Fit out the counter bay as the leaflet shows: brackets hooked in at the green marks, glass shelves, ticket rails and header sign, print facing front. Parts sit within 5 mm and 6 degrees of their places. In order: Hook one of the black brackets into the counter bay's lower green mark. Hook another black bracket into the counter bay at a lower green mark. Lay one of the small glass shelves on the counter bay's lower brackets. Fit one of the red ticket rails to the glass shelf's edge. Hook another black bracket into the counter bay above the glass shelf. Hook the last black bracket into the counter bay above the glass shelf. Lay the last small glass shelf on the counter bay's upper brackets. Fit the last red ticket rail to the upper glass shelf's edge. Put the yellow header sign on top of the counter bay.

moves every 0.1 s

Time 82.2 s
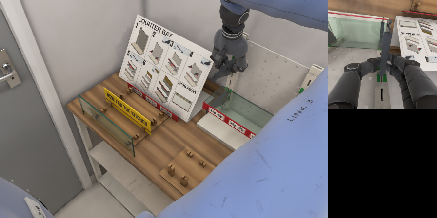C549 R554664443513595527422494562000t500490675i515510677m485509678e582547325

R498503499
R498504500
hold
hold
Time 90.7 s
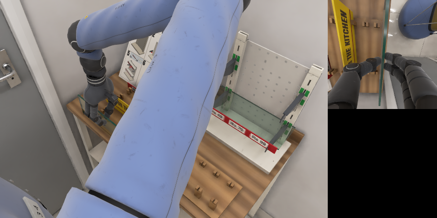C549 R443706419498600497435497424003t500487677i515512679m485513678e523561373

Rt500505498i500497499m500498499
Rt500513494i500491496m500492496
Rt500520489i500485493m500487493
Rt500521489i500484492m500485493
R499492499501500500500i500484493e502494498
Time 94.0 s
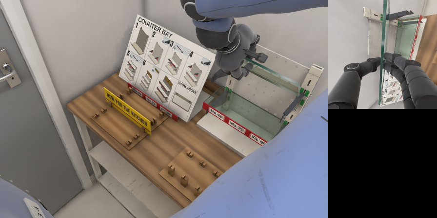C549 R558628407547569555454572448000t500489676i515512678m485512678e575505292

R531515510504500496500e534541495
R521515514
R511509512
R504503507
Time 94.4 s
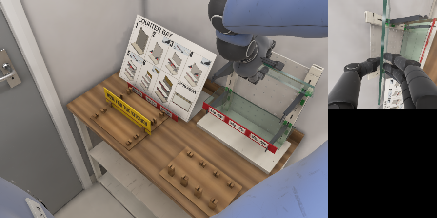C549 R569634412549566557456575450000t500489676i515512678m485512678e584517292

hold
R498498500
R498498500501500499500
hold
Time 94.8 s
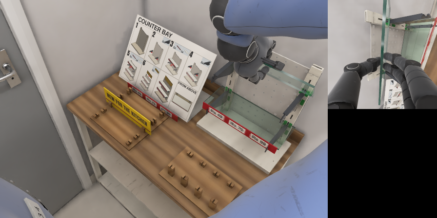C549 R569634413549566557457575451000t500489676i515512678m485512678e584518293

hold
R499498500
R500498501
R501499502
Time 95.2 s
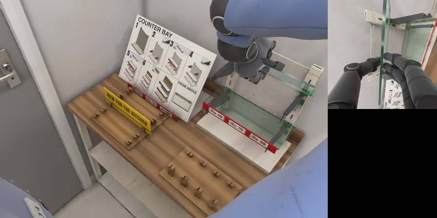C549 R570635413549566557457576451000t500489676i515512678m485512678e584518293

R501500502501500500500
R501501502
R501500502
R500500503
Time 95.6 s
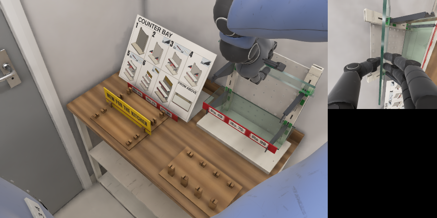C549 R571636414549566557456575451000t500489676i515512678m485512678e585520293

R500500503
R501500502501500500500
R501500501
R501501501
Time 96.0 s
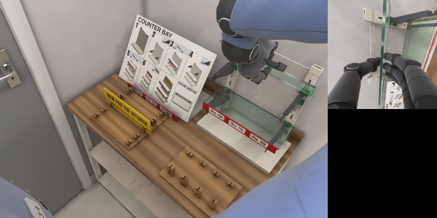C549 R572637415549566558456576451000t500489676i515512678m485512678e586521293

R500502502
R500502502
R500501502
R500500502
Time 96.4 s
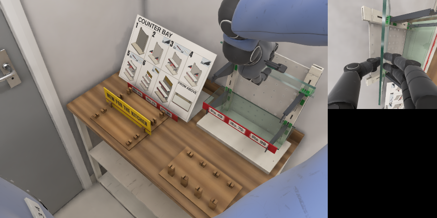C549 R573639416549566558456575451000t500489676i515511677m485512678e587523294

R498497499
hold
hold
hold
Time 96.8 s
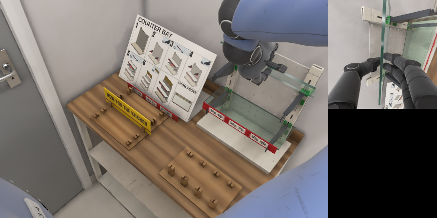C549 R573639416549566558456575451000t500489676i515511677m485512678e587523294

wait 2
R498498500t500510496i500492497m500491497
Rt500500499i500499500m500499500
Rt500499500i500501500m500501500
Rt500498500i500503500m500503500
Rt500497500i500504500m500504500
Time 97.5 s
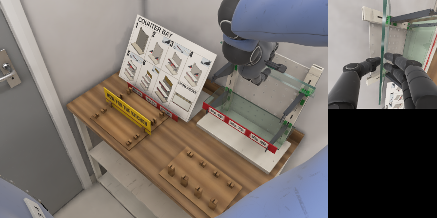C549 R573639416549565558456576452005t500486677i515514678m485514678e587523294

R499499500t500491500i500508500m500508500
Rt500484499i500516499m500516499
Rt500478500i500524499m500524499
Rt500475500i500533498m500533498
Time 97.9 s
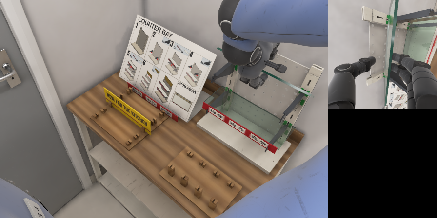C549 R573639416549565558456576452046t500467677i515535678m485536678e587523294

Rt500477500i500533497m500533497
Ri500527496m500526496
Ri500516497m500515497
Ri500506499m500505499
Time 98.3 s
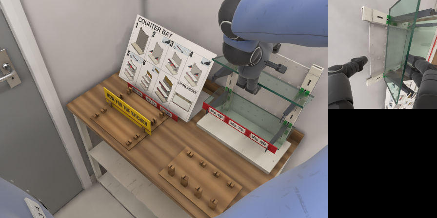C549 R573639416549565558456576452097t500448677i515568674m485568674e587523294

Ri500499501m500498501
Ri500495502m500495502
Ri500492502m500491502
Ri500488503m500487503
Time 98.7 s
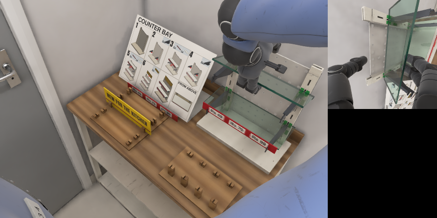C549 R573639416549565558456576452094t500448676i515565676m485565676e587523294

Ri500487502m500486502
Ri500487502m500486502
Ri500488501m500488501
Ri500490501m500489501
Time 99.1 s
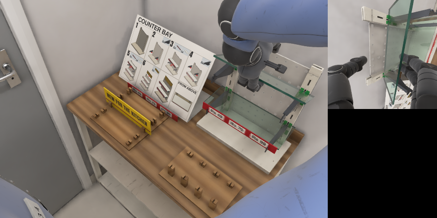C549 R573639416549565558456576452083t500448677i515553678m485553678e587523294

Ri500492501
Rm500493500
Rm500495500
R499500501499500501500i500498500m500497500
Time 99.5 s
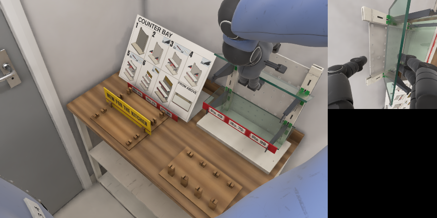C549 R573639416549565558456576451078t500448677i515548679m485549678e587523294

R499502501497500503500
R499507501495500504500i500499499m500498499
R499511501493500506500i500500499m500499499
R499515502492500508500i500500499
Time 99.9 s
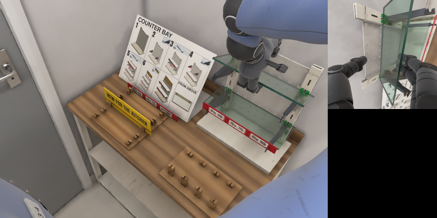C549 R573643416544573552451568445080t500448677i515550678m485550678e588524294

R499519502491500509500i500500499m500499500
R499520502491500509500e504512506
R499518501492500508500i500500501m500499500
R498514501493500506500i500500501
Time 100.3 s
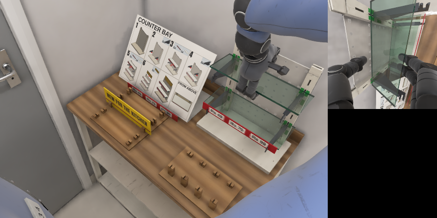C549 R573652416535584542444555438081t500448677i515551678m485551678e589528296

R498510501495500504500
R499506501497500503500
R499503500
R499503499
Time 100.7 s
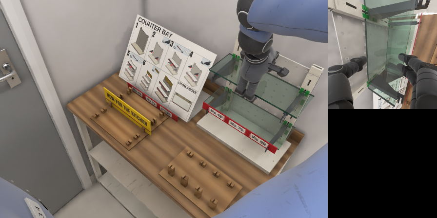C549 R573655417532586539442551436081t500448677i515551678m485551678e590531298

R498504499
R497503497m500499500
R494498494
R490492491
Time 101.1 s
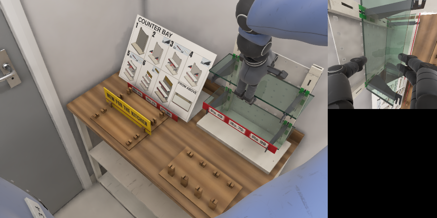C549 R572656415532586539442551436080t500448677i515551678m485550678e590531298

R487487489
R488482490498500501500e497489493
R492479493496500503500e496487493
R495479498495500504500
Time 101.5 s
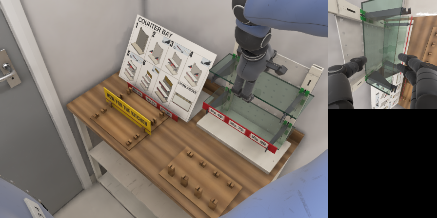C549 R568649411530588536441547434080t500448677i515551678m485550678e589526295

R497482500496500504500
R498488501497500503500
R499494500
hold
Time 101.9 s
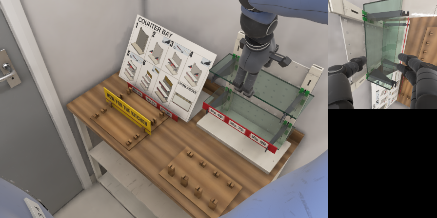C549 R568645411527590533440543433080t500448677i515551678m485550678e588524294

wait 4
R498499500
hold
hold
R498498500
hold
R492499500t500508500i500492499m500492500
R480500500499500500500t500512500i500488499m500488500
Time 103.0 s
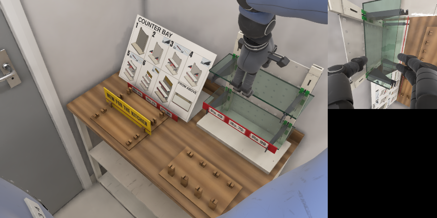C549 R566646411527590533440543433073t500451677i515547678m485547678e588524294

R466502500498500501500t500512500i500488500m500488500
R453503501498500501500t500512500i500488500m500488500e487496524
R447504501498500501500t500512500i500488500m500488500e483495528
R445506503498500502500t500512500i500488500m500488500e481497532
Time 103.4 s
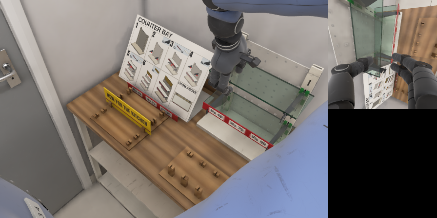C549 R547648411525592531439540432042t500467677i515532678m485532678e581522304

R448511508497500502500t500512500i500488500m500488500e481503537
R451517515497500502500t500501500i500499500m500499500e480509542
R456523521497500502500t500506498i500496499m500495499e480515544
R461528525497500502500t500504500i500497500m500497500e481520544
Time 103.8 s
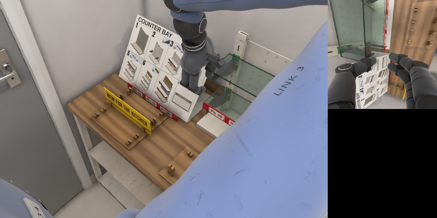C549 R527656417523594527438535430028t500475676i515525678m485525678e572524321

R465531527498499502500m500496500e482524543
R465533528498499502500t500502501i500496501m500497501e482527542
R465533528498500502500t500504499i500496499m500496499e480528541
R465533528498500502500t500512496i500491497m500491497e477529540
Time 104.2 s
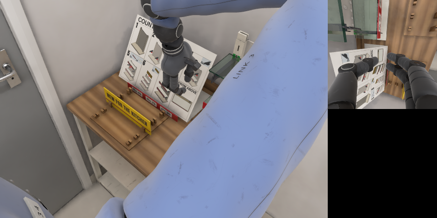C549 R513671429520595523437531429018t500480676i515520678m485520678e562534339

R466532527499500502500t500500501i500499500m500499500e477529537
R467533528499500502500t500496501e477530535
R468533529499500502500t500494502
R467533529498499502500
